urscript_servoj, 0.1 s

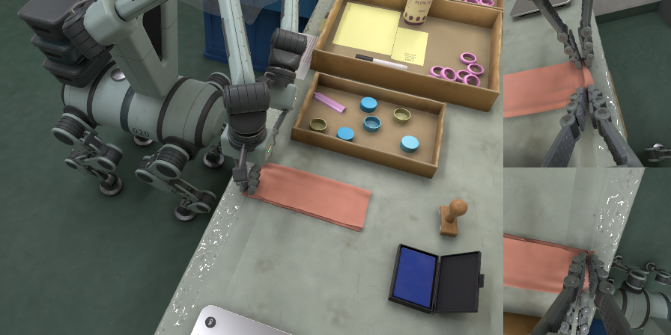R joints 124 -17 115 88 57 80 29, 545 -415 772, 0 0 -100, -100 0 0, 5. L joints 93 -5 -86 69 -74 48 -19, 544 -337 773, 3 -75 -66, -100 -4 0, 5. Torso joints 124. Camera 724 -878 1500, -21 56 -80, 94 35 0
servoj([2.1666, -0.2944, 2.0057, 1.5339, 0.9887, 1.3883, 0.5122]) # right
rq_move(243) # right
servoj([1.6317, -0.0818, -1.4986, 1.2045, -1.2903, 0.8384, -0.3304]) # left
rq_move(243) # left
set_torso([0.124])

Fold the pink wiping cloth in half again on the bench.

servoj([2.1620, -0.2950, 2.0049, 1.5326, 0.9844, 1.3891, 0.5141]) # right
rq_move(255) # right
servoj([1.6299, -0.0859, -1.5023, 1.1990, -1.2901, 0.8434, -0.3309]) # left
rq_move(255) # left
